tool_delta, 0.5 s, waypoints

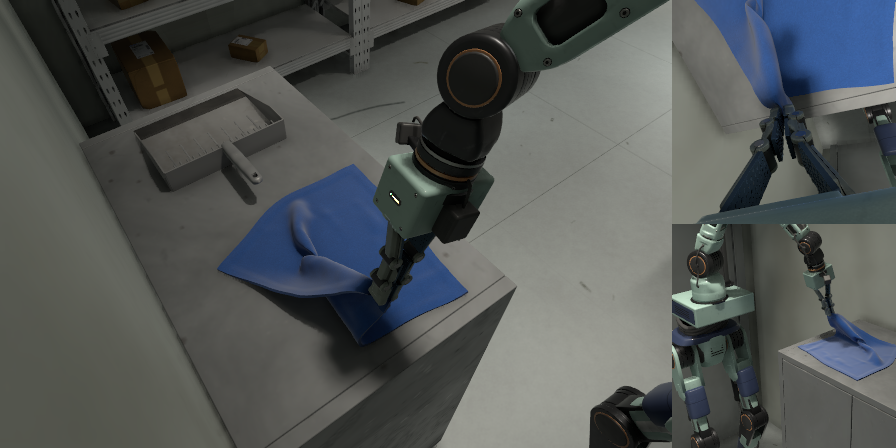R 41 487 296, -27 95 -14, 83 31 47, 3. Camera 1508, -3 78 63, 100 4 0

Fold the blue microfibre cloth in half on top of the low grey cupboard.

R499606517521499500497
